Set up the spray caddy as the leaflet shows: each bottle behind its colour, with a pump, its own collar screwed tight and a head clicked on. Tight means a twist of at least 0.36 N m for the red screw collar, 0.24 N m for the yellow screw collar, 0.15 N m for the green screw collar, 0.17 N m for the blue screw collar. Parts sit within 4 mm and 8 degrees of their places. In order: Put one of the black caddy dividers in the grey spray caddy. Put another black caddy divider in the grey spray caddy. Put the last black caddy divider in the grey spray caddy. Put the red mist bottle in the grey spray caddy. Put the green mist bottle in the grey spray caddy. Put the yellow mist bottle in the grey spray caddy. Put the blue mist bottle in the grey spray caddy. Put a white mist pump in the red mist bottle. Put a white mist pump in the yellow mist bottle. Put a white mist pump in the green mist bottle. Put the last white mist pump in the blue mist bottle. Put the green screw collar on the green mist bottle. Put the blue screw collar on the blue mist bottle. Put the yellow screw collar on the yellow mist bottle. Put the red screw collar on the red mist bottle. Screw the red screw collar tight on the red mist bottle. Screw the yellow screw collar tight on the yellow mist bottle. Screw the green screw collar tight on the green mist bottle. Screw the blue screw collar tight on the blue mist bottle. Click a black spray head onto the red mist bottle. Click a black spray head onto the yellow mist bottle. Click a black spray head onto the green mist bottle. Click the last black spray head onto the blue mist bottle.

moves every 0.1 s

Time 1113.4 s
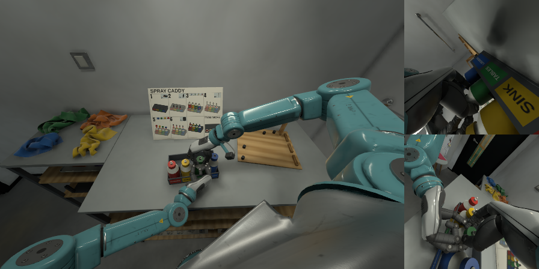C545 R498622335501600499402501520018t516530623i524558625m508568626e589547329 L498630336487507599401501487016t508472623i514428625m507455563e426591252 E468545

R505502505501538499500
R505502505501541499500 Lt509485496i504522494
R505502505501546499500 Lt509487497i504520495
R506502505501551499500 Lt508488497
R507502505501553499500t499507498e465520512 Lt508489497i503519495
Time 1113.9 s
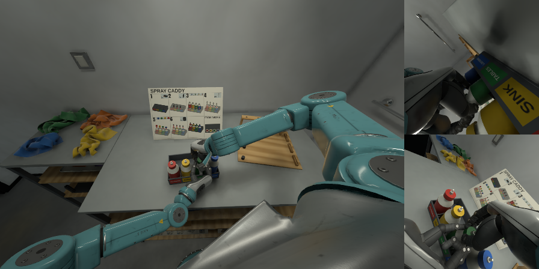C545 R497622335500600499440501580018t517530623i524559625m507569627e583556331 L498630336487507599401501487015t507472623i514427626m507455563e426591252 E468545

R508502504501553498500t498507498e457520512 Lt509490498i503518496
R508502503501553498500m499486495e454521509
R508502501501551498500t495508498m499487495e456521504 Lt510489498i504520495
R508502500500534498500 Li504521495
Lt510489498
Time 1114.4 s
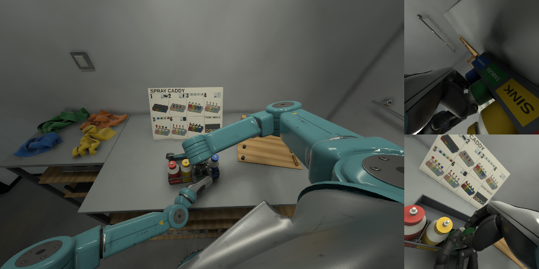C545 R498622336499600500522500598018t519529623i524557625m507566626e562566334 L499630335487507599401502487015t506471622i514427626m507455563e426591251 E468545

R507502500500503498500
Rt498510497
Rt498508498i499494498m499491497
R506502499500501498500t499503499i500498499m500497499
R506502499500502498500t499499500i500501500m500501500
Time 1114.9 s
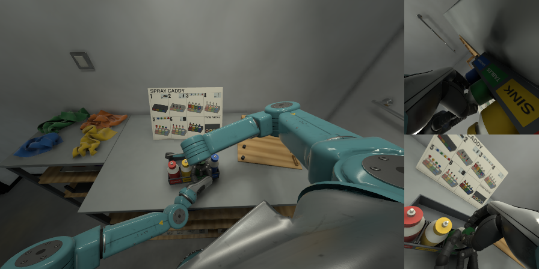C545 R498622336499600500523500597018t520529623i524558625m507566627e561566335 L499630335487507599401502487015t506471622i514427626m507455563e426591251 E468545

R505501500i499501500m500501500
R505500500499498499500t498498500i499501499m500501499
R504499500499491499500t498497500i499501499m500502499
R503498500500484499500t498494500i499503499m500505499
R502498501500473500500t496487501i500513499m500509499 Lt510489498i504519495
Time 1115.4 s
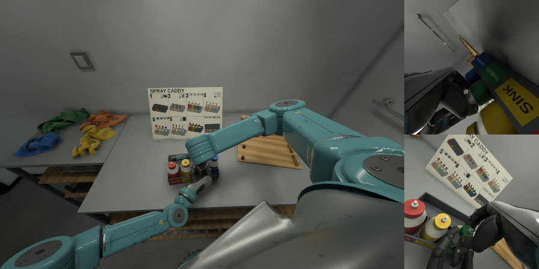C545 R499621336500600500512500599028t520525623i525566626m507570626e564565334 L498630335487507599401502487016t506472623i514427626m507455563e425591251 E468545

R501499501500462500500t496490501i499513499m500507500
R501499501500457500500t497495501i498512499m499503500e540479494
R501499501500457500500t498501501i498504500 Lt509482495i504521494
R500500501499457500500t499503500i499498500 Lt509477493i505525492
R500500501499456501500 L499512498t509473491i505529490
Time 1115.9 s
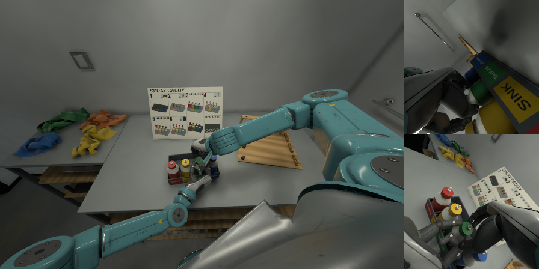C545 R499621336502600500442501581046t515517625i523579625m506576626e583555331 L497630336486507599401501486017t508474623i514429625m507455563e425591251 E468545

R500500501499456501500 L499513498t510467488i506535486
R500500501500458501500e515483494 Lt510467487
R500504502500466502500i501498500 Li506535485
R500507502500476502500t500501500i501500500
R500506502500488500500t500504500i500501500 Lt510469488i506534486
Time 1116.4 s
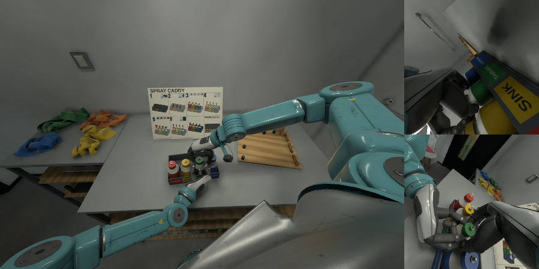C545 R499622336500600500403500525043t515519624i524577625m506576626e590548328 L497630336486506599401502486015t508473623i515430625m507455563e425591251 E468545

R500504501 Lt510470489i506533487
R500502501499501500500t500504500 Lt510472490i506531488
R500501501499503500500t500504500 Lt509474491i505529490
R501501501500505500500 Lt509476492i505527491
R500501501500507500500t500503500 Lt509477493i505525492
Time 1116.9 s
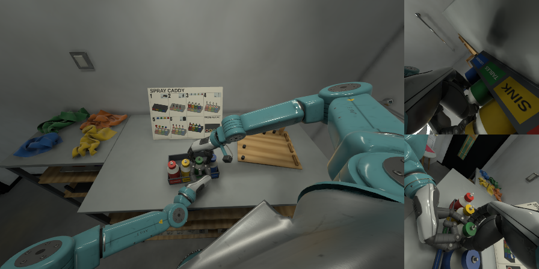C545 R499623336500600500405500530038t515524624i523578625m506577626e590549328 L497630336486507599401502486016t508474623i514430625m507455563e425591251 E468545

R500501501500521499500t500503500
R500502501500537499500t500503500e493518501
R499501501501545500500t500503500 Lt510476493i505527491
R498500500501545501500t501503500 Lt509474492i505528490
R498500499501530501500t503503500 Li505529490
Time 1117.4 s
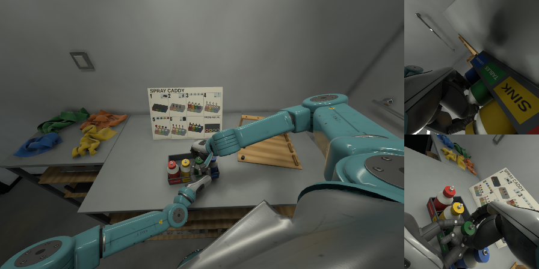C545 R499623336501600500439501579033t514529624i523578625m506576626e584557330 L497630336487506599401502486016t508474623i514430625m507455563e425591251 E468545

Lt510473491
R500500501t501502500
hold
hold
R499501502500522500500t500501500
R500501502500541500500t500502500e463518509
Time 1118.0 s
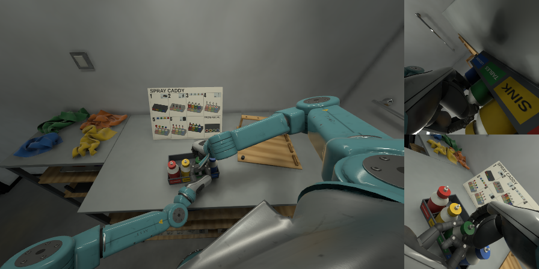C545 R499623336501600500451500587031t515531624i523578625m506576626e579561331 L497630336486507599401502486016t508474623i514430625m507455563e425591251 E468545

R499501502500531500500t500501499i500498500m500497499
Rt502512496i500493499m500491497
Rt504525490i499486498m500485496
R500501501500501500500t505534484i499483496m500484494
R499500502i498484497m500488496
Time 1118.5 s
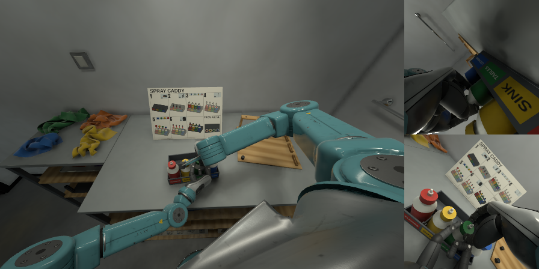C545 R499623335500600500485500599021t514535623i524574625m506568623e572564333 L497630336486507599401502486016t508474623i514430625m507455563e425591251 E468545

Rt505532484i498483496m500487495
R499500503500503500500
R499500503500521500500i498482496
R499500503500537500500
R499500504500529499500
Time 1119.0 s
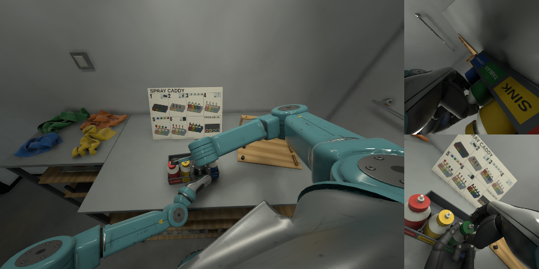C545 R498623335500600500513500599020t512535623i525572625m507568623e564569333 L497630336486507599401502486016t508474623i514430625m507455563e426591252 E468545

hold
Rt510532484i497485496
Lt509474492i505528490
R501500503
R501500503500502500500t506517494i498492498m499493498
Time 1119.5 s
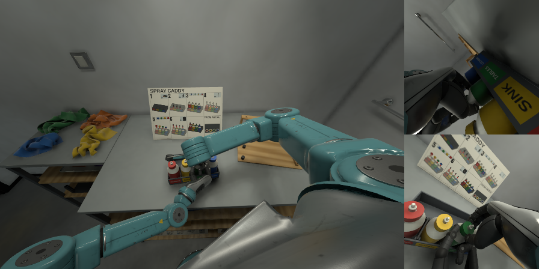C545 R498623335501600500522500598020t511535623i525572625m507568624e562570333 L498630336486507599401502486016t507474623i514430625m507455563e426591252 E468545

R501500504500503500500t499500500i500499500m500499500
Rt500499500i500501500m500501500
R501499503500500500500t500499500i500502500m501502500
R501497502500495500500t500500499i500503500m500503500
R502494502500487500500t500500499i500503500m500504500e512488503
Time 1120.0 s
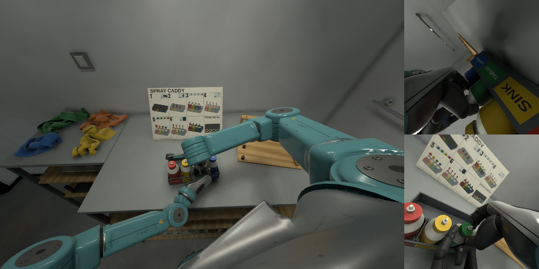C545 R499622336501600500521500598026t510531624i525574625m507569624e562570333 L497630336486507599401502486016t507474623i514430625m507455563e426591251 E468545

R502495501500477500500t502489500i500507500m500508501e522483502
R501498501500466500500t504485500i499505500e533481499
R501500501499460500500t504487501i499502500m500504501
R500501501499458500500t503495501i499499501m500500501
R500500501499457501500i499497501
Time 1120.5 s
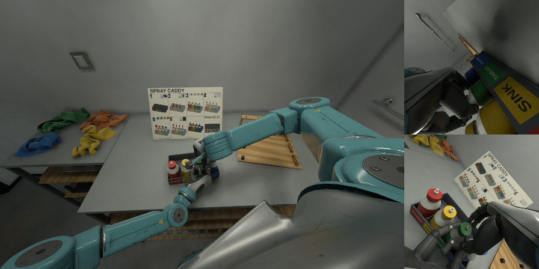C545 R499621336501600500468500595046t514517624i524579625m507577625e579560331 L497630336486507599401502486016t507474623i514430625m507455563e425591251 E468545

R500500501499457501500i500497500
R501501501499457500500
R500501501499457500500e518480494
R500503502499462501500i500499500
R500507501499472502500i500498500
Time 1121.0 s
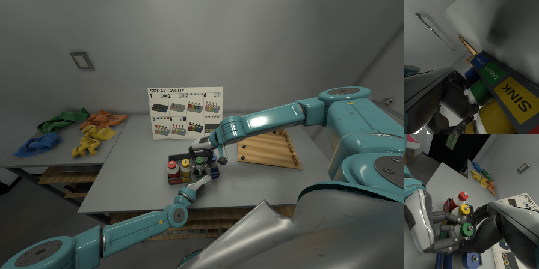C545 R499621336501600500407501538044t515518624i524577625m507576625e591551327 L497630336486507599401502486016t507474623i514430625m507455563e426591251 E468545

R500508501499484501500t500505500i499500500
Ri500501500
R500502501500500500500t500505500
R500502501500503500500t500504500
R500501501500504499500t500504500
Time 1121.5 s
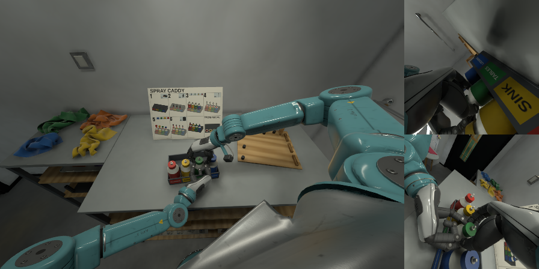C545 R499623336500600500403500525039t515523624i524577625m507577626e591551327 L497630336486507599401502486016t507474623i514430625m507455563e426591251 E468545

R500501501500505500500t500504500
R501501501500513500500t500504500
R501502501500526499500t500504500
R499501501500535500500t500504500
R498500501500538500500t500504500
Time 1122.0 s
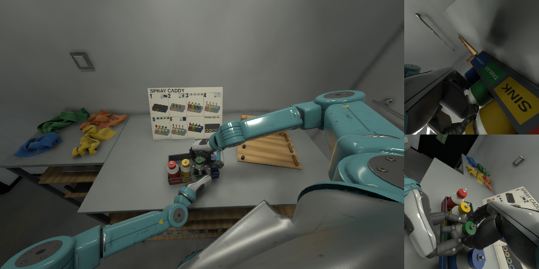C545 R499623336501600500419501558033t514529624i524577625m507576626e589555327 L497630336486507599401502486016t507474623i514430625m507455563e426591251 E468545

R498500500500530500500t501503500
R499500501501515500500t501503500
Rt500503500
R500501501t500499500
Rt501511496i499493499m499493498
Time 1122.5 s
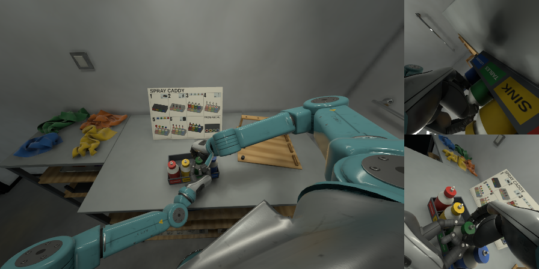C545 R499623335501600500438500578030t515532625i524577625m507576626e585558329 L497630336486507599401502486016t507474623i514430625m507455563e425591251 E468545

R499501501500512500500t502516494i499491499m499490497e490504504
R499501502500533500500
R499500502500536500500t502518493i499490498m500491497
R500500502500520500500t502522491i498489498m500490497
Rt503525489i498487497m500490497
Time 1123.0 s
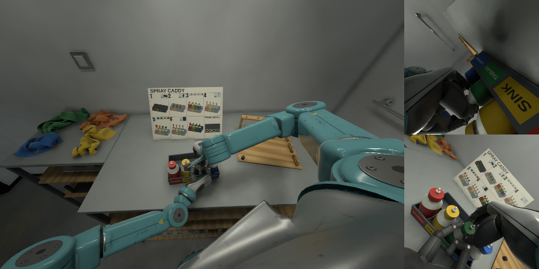C545 R498623335500600500471500596024t514534623i524575625m506572624e576564331 L498630336486507599401502486016t507474623i514430625m507455563e426591251 E468545

Rt505528487i498485497m500488496
Rt506531485i498483496m500487496
R500500503500512499500t506532484i497482496m500486495e488502504
R500501504500533499500
R500500504501536500500t506532484
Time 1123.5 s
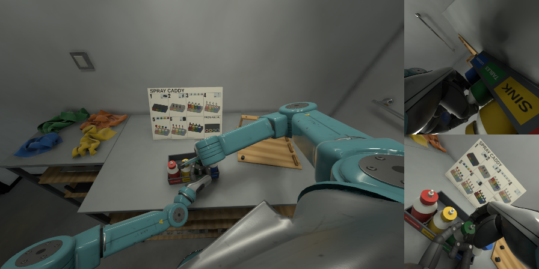C545 R498623335500600499494501600022t513535623i525573625m507571624e569567333 L497630336486507599401502486016t507473623i514430625m507455563e425591252 E468545

R501500504501521499500 Lt510476493i505527491
hold
Rt511533483i497485496
hold
Rt506518493i498493498m499493498
R503500504500502500500t499500500i500499500m500499500 Lt510477493i505526491
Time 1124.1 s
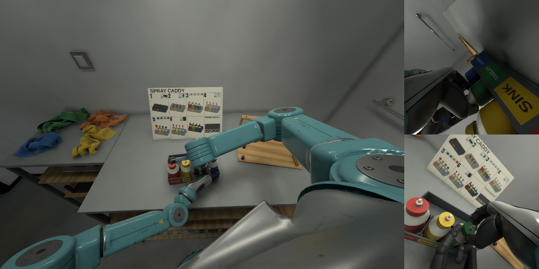C545 R498623335500600500512500599022t510535623i525572625m507571624e564569333 L498630336487507599401502487015t507473623i514430625m507455563e426591252 E468545

Rt500499500i500501500m500501500 Lt510478493
R502499503t500499500i500502500m500503500
R501497502500495499500t500500499i500503500m500504500 Lt510477493
R502495502500487499500t499500499i500503500m500504500 Lt510476493i505527491
R502495502499475500500t501489500i500507501m500507501e526482500 Lt510474492i505529490
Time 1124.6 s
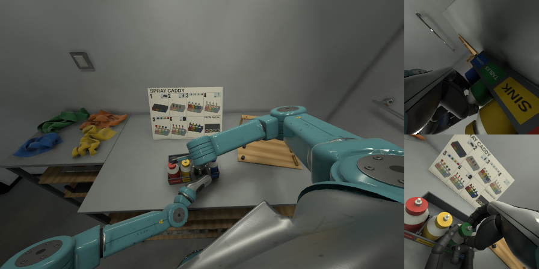C545 R499622336501600500508500600029t510530624i525574625m507573624e567568333 L498630336487507599401502486016t507474623i514430625m507455563e426591251 E468545

R501498502499460500500t504485500i499505500m500505501e539476497
R501500501499450500500t504488501i499502500m500502501
R501501500499447500500t503495501i499498500m500499501 Li505528490
R500500500499449501500i500496500m500497500
R500501501499451501500e525479490
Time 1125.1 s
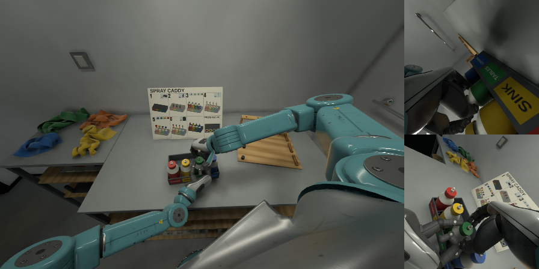C545 R499621335502600500428501569045t514517624i524578625m507577626e587556328 L497630336486507599401502486016t507474623i514430625m507455563e425591251 E468545

R500501502499456501500t501500500
R500505501499467501500e505487499
R500508501499480501500t501504500i500501500m499500500e499492502
Rt500505500i500501500m499500500e499498501
Rt500505500m500500501
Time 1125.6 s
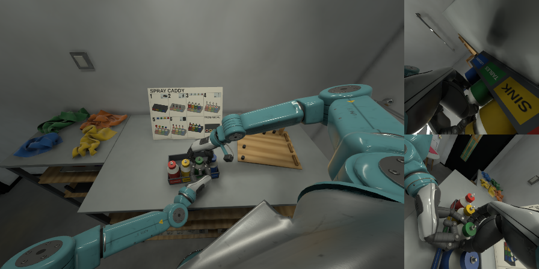C545 R499623336501600500403501524041t515520625i524577625m506576625e591550327 L498630336486507599401502486016t507474623i514430625m507455563e426591251 E468545

R500501501500502500500t500505500m501500500
R500501502500504500500t500504500
R500501502500505500500t500504500
R500501501500509500500t500504500
R500502500500522500500t500504500
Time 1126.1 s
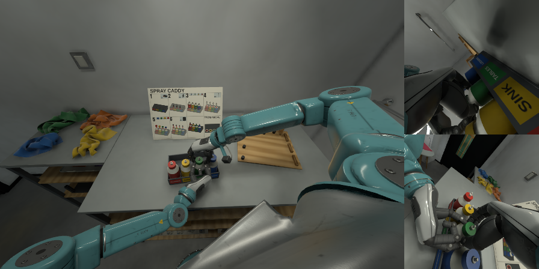C545 R499623336501600500406501533036t515526625i524577625m507576625e591551327 L497630336486507599401502486016t507474623i514430625m507455563e426591251 E468545

R499501500500533500500t500504500
R499501501500538500500t500504500
R499501501500534500500t501504500
R499500501500520500500e487506506
Rt500504500
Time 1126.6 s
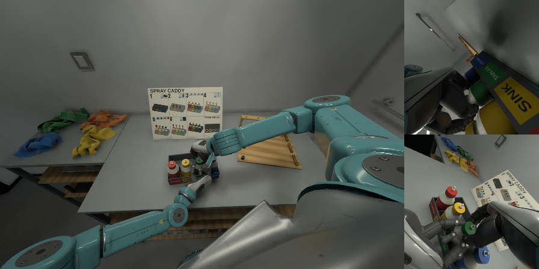C545 R499623335500600500437501578030t515532625i524577625m507576625e585558329 L498630336486507599401502486016t507474623i514430625m507455563e426591251 E468545

hold
Rt500501499i500499500m499499500
R499501501500501500500t501511496i499494500m499494499
R499501501500518500500t503524490i499487498m499487497
R499501502500538500500t505535483i498481496m500482494
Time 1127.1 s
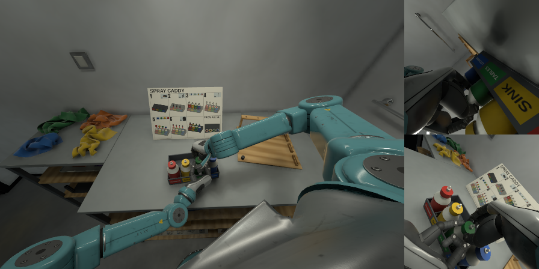C545 R498623335500600499453501588023t513536623i524574625m506572625e582559330 L497630336486507599401502486016t507474623i514430625m507455563e425591251 E468545

R499500502501533500500
R500500503t509534483i497482496m499484494
R502500503500504499500m499483494
R502500503t512534483i497484496
Rt513534482
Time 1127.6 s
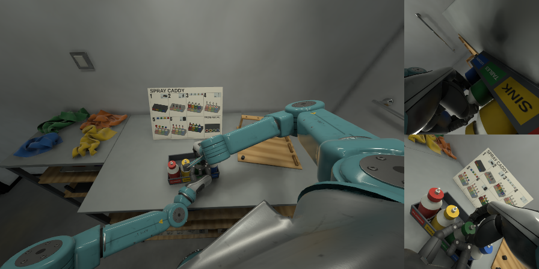C545 R498623335500600500472500596021t510536623i525572625m507572625e575563332 L498630336487507599401502487016t507473623i514430625m507455563e426591251 E468545

R501500503500502500500 Lt510476493i505527491
R501500504500514500500
R501500504500527500500e474510504
R501500504500524499500t514534482m498483494e478507504
R502500504501512499500t516535482
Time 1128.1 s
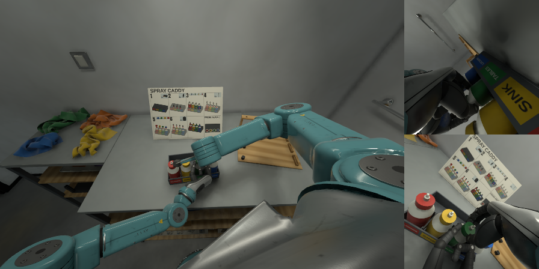C545 R498623335500600500498500600020t507536623i526571625m507572625e569566333 L498630336487507599401502487016t507473623i514430625m507455563e426591251 E468545

Rt518535482
hold
Rt516530485i495486496m500487495 Lt509480494i504522493
Rt507513496i497494499m500495499 L497508498t504492498i502509498
Rt499500500i500501500m500501500 L497503498t500501500i500499500
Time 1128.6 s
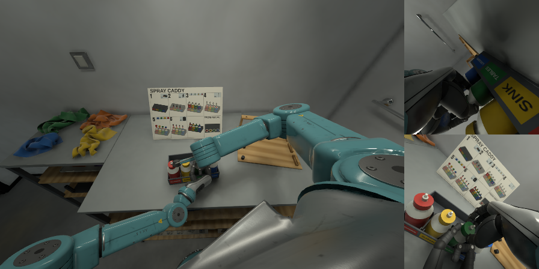C545 R498623335500600500499500600020t508536623i527571625m506570624e568567333 L498630336487507599401501487016t507474623i514430625m507455563e425591252 E468545

R502491504t500499500m500502500 L497499498
R503480503t500499500i500502500m500503500 L498496499t500503500i500499500
R513476503499500500500t500499499i500502500m500503500 L499495499t500503500
R526480504499498500500t502492500i499505500m500506500 L500495500t500504500i500498500
R531488505t504485501i498508500m500508501 L501497500t500504500m500500501
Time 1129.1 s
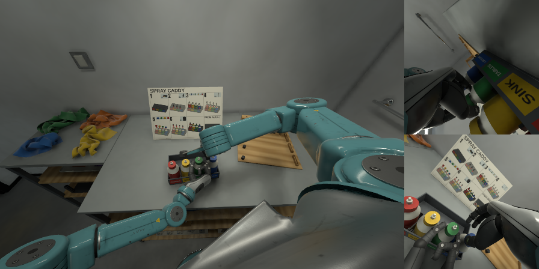C545 R504614337500600500499500600027t508533623i527575625m506575625e575561332 L497628335486509599401500486021t507477623i514427625m507455563e423590251 E468545

R527495505500497500500t506486501i498505500m501506500 Lt504504501i501500500m500501505
R517499504500483499500t505490501i498501500m501502500 Lt506502501m500501506
R506500502500466499500i499497500m501498500 Lt507501501i501501500m499500506
R501500500500457500500t502498500i499496500m500496500 L501499493m499500506
R500500499499455501500t501499500 L503499484e495500497
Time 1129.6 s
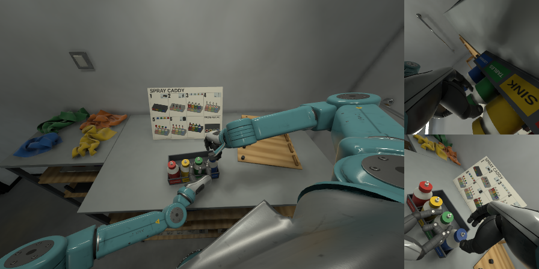C545 R512613338501600500450501587044t515518624i524577625m507577625e594553324 L497627333486509599401500486024t514480624i515427625m506456571e423590251 E468545

R500501499499455500500 L507499478m500500502
R500501500499454500500 L513498478t501500500m500500502
R500501501499457501500 L522499485500499500500
R500500501499460501500 L529500495e523512498
R500500501499462501500 L528500500m500500501e525515495
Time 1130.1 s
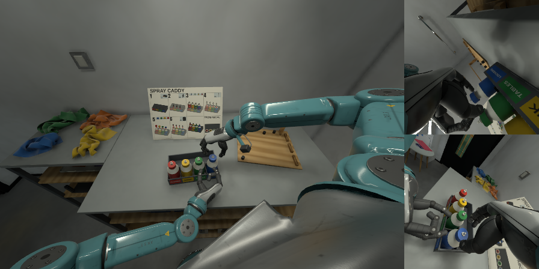C545 R512613338502600500403502525043t515518624i524576625m506576625e603547317 L508627325486509599401500485024t515480624i515426625m506456574e427594249 E468545

R499500501500462501500 L522500500e521514493
R499500501500462501500 L516500500e516511493
R499499500500459500500 L509500500
R499499499499459500500e478505517 L503500500500500500500
R499500499499473501500
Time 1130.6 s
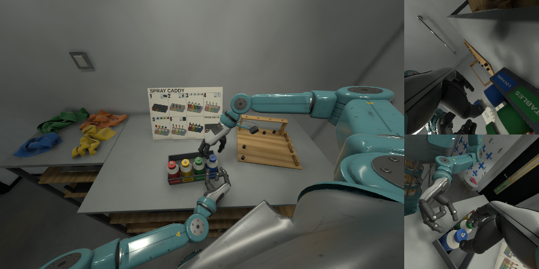C545 R512613338501600500410500456043t515518624i524576625m506576625e596549323 L514627325485509598401500485024t515480624i515426625m506457574e434598246 E468545

hold
R501500500500498500500
hold
L500501500
hold
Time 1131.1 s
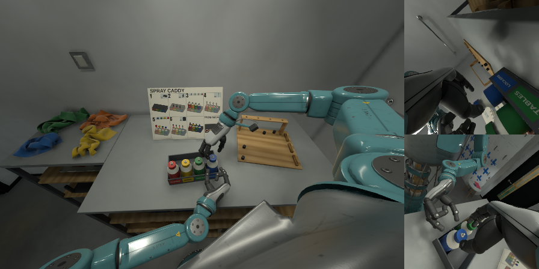C545 R512613338500600500412500452043t515518624i524576625m506576625e594549324 L514627325485509598401500485024t515480624i515426625m506457574e434598246 E468545

hold
R500500499 L501500500
R500501499
R500501499
hold
hold
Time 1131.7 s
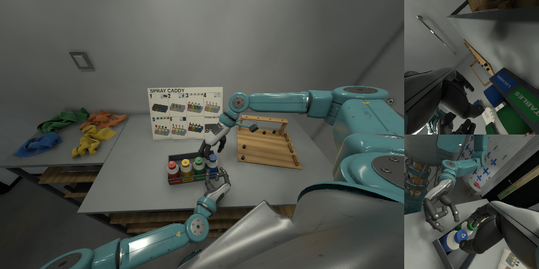C545 R512613338500600500412500452043t515518624i524576625m506576625e594549324 L514627325485509599401500485024t515480624i515426625m506457574e434598246 E468545

hold
R500505501 L499500509e504503499
R501511501 L498501518e507504498
R501514501 L497501522e510504498
R500513501501500500500 L497501521e510503498
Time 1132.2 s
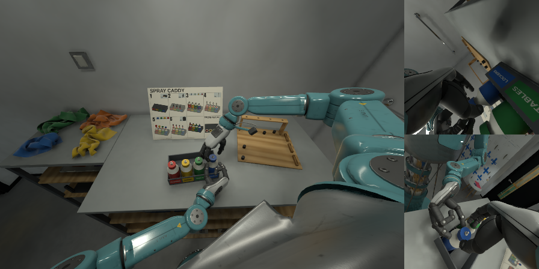C545 R512617338500600500412500452043t515518624i524576625m506576625e594550324 L513627333485509598401500485024t515480624i515426625m506457574e437600246 E468545

R500513500 L498501516e509503498
R501512500 L498501511t500498500i500502500e507502499
R501507500 L499503506t500495500i500504500e506503497
R500502500 L499505502e505505495
L500507500t500496500i500504500e506506494
